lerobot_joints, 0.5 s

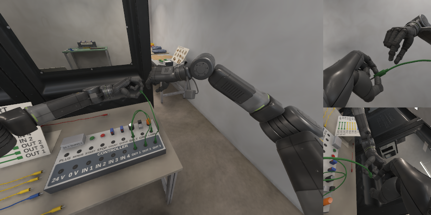R joints 89 29 -63 95 89 -49 -30, 539 36 1158, 49 35 -80, -1 92 39, 12, tips 15 28 124, 15 66 125, 7 43 74, -10 40 66, -21 39 59. L joints 94 47 -97 78 17 43 96, 574 93 1123, 5 -88 -48, -43 42 -80, 0, tips 18 -35 106, 19 -55 108, 7 -45 63, -10 -43 56, -22 -41 51. Torso joints 279. Base. Head 0 34. Camera 107 1 1383, 79 0 -61, 0 -100 0
{"right_j1.pos": 89.4, "right_j2.pos": 29.3, "right_j3.pos": -62.5, "right_j4.pos": 94.7, "right_j5.pos": 89.4, "right_j6.pos": -49.5, "right_j7.pos": -30.3, "right_grip.pos": 12, "right_thumb_x.pos": 15.2, "right_thumb_y.pos": 27.8, "right_thumb_z.pos": 124.0, "right_index_x.pos": 15.4, "right_index_y.pos": 66.1, "right_index_z.pos": 125.2, "right_middle_x.pos": 6.7, "right_middle_y.pos": 43.0, "right_middle_z.pos": 74.4, "right_ring_x.pos": -9.8, "right_ring_y.pos": 40.0, "right_ring_z.pos": 65.7, "right_little_x.pos": -21.2, "right_little_y.pos": 39.2, "right_little_z.pos": 59.2, "left_j1.pos": 94.1, "left_j2.pos": 46.8, "left_j3.pos": -97.2, "left_j4.pos": 78.2, "left_j5.pos": 17.0, "left_j6.pos": 42.8, "left_j7.pos": 96.1, "left_grip.pos": 0, "left_thumb_x.pos": 17.6, "left_thumb_y.pos": -34.8, "left_thumb_z.pos": 106.2, "left_index_x.pos": 18.6, "left_index_y.pos": -55.4, "left_index_z.pos": 108.0, "left_middle_x.pos": 6.6, "left_middle_y.pos": -45.0, "left_middle_z.pos": 62.8, "left_ring_x.pos": -9.9, "left_ring_y.pos": -42.6, "left_ring_z.pos": 55.9, "left_little_x.pos": -22.1, "left_little_y.pos": -41.5, "left_little_z.pos": 51.2, "t1.pos": 279.2, "forward.pos": 0.0, "left.pos": 0.0, "turn_left.pos": 0.0, "pan.pos": -0.1, "tilt.pos": 34.5}

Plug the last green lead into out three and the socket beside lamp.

{"right_j1.pos": 86.6, "right_j2.pos": 27.7, "right_j3.pos": -65.6, "right_j4.pos": 96.9, "right_j5.pos": 84.8, "right_j6.pos": -43.7, "right_j7.pos": -32.1, "right_grip.pos": 12, "right_thumb_x.pos": 15.3, "right_thumb_y.pos": 27.1, "right_thumb_z.pos": 123.9, "right_index_x.pos": 14.8, "right_index_y.pos": 66.5, "right_index_z.pos": 125.1, "right_middle_x.pos": 6.6, "right_middle_y.pos": 42.7, "right_middle_z.pos": 74.0, "right_ring_x.pos": -9.8, "right_ring_y.pos": 39.9, "right_ring_z.pos": 65.7, "right_little_x.pos": -21.0, "right_little_y.pos": 38.9, "right_little_z.pos": 59.3, "left_j1.pos": 100.8, "left_j2.pos": 43.0, "left_j3.pos": -110.4, "left_j4.pos": 77.5, "left_j5.pos": 15.1, "left_j6.pos": 43.0, "left_j7.pos": 113.7, "left_grip.pos": 0, "left_thumb_x.pos": 17.6, "left_thumb_y.pos": -47.8, "left_thumb_z.pos": 101.2, "left_index_x.pos": 22.6, "left_index_y.pos": -39.5, "left_index_z.pos": 95.1, "left_middle_x.pos": 6.5, "left_middle_y.pos": -45.1, "left_middle_z.pos": 62.8, "left_ring_x.pos": -9.9, "left_ring_y.pos": -42.2, "left_ring_z.pos": 56.3, "left_little_x.pos": -21.4, "left_little_y.pos": -41.4, "left_little_z.pos": 51.9, "t1.pos": 279.3, "forward.pos": 0.0, "left.pos": 0.2, "turn_left.pos": 0.0, "pan.pos": -0.2, "tilt.pos": 34.5}
